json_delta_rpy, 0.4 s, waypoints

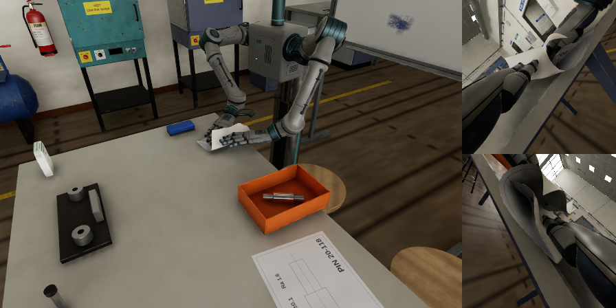R 551 224 829, 38 14 -91, 77 49 40, 25, tips 49 106 74, 26 140 92, 4 151 96, -18 142 92, -40 121 80. L 537 345 854, 35 -23 -91, -71 57 -41, 25, tips 55 -104 74, 27 -140 92, 4 -150 97, -18 -142 92, -39 -120 81. Camera 1102 1032 1492, -48 -65 -59, -80 60 -2

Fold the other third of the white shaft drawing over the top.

{"right": {"position": {"x": 1.4, "y": -1.3, "z": -6.2}, "rotation": {"roll": -1.2, "pitch": 0.9, "yaw": -0.3}, "grip": 0.25, "thumb": {"thumb_x": 1.1, "thumb_y": -1.5, "thumb_z": 2.3}, "index": {"index_x": -0.3, "index_y": -5.0, "index_z": 5.6}, "middle": {"middle_x": 0.0, "middle_y": 0.2, "middle_z": 0.0}, "ring": {"ring_x": 0.1, "ring_y": -0.6, "ring_z": -0.3}, "little": {"little_x": -0.1, "little_y": 0.3, "little_z": 0.1}}, "left": {"position": {"x": 0.1, "y": -0.9, "z": -2.7}, "rotation": {"roll": 0.3, "pitch": 0.4, "yaw": 0.5}, "grip": 0.31, "thumb": {"thumb_x": 4.4, "thumb_y": 3.3, "thumb_z": 1.3}, "index": {"index_x": -0.9, "index_y": -0.9, "index_z": 0.3}, "middle": {"middle_x": 0.1, "middle_y": -0.9, "middle_z": -0.9}, "ring": {"ring_x": 0.8, "ring_y": 0.5, "ring_z": 0.8}, "little": {"little_x": -0.1, "little_y": 0.8, "little_z": 0.8}}}
